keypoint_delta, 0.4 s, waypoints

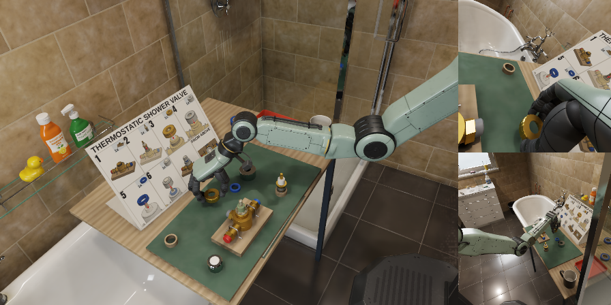R -125 816 754, 0 100 0, -99 0 -11, 41, tips 20 25 149, 31 85 150, 7 85 150, -14 51 67. Camera 1691, -6 65 76, 100 9 0

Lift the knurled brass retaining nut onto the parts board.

R500524499487499497515499504t502520496i499489498m501491497r500499501
